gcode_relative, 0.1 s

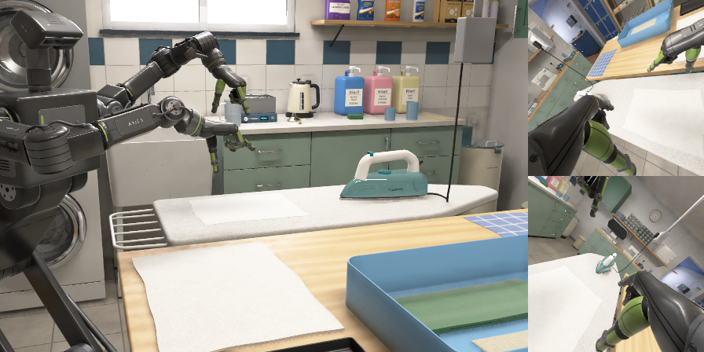R 561 147 170, 29 32 -90, 50 75 43, 72, tips 15 -12 123, 16 105 124, 6 44 74, -10 40 66, -21 39 60. L 435 345 268, 0 0 -100, -100 0 0, 72, tips 15 12 123, 16 -105 124, 6 -44 74, -10 -40 66, -21 -39 60. Camera 1248 -1046 462, -44 87 -24, 89 45 1

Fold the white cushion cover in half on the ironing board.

T1 G91 G1 X-6.7 Y-4.3 Z-7.6 A-0.9 B5.7 C-1.3 S71.7
T2 G91 G1 X0.0 Y0.0 Z0.0 A0.0 B0.0 C0.0 S71.8
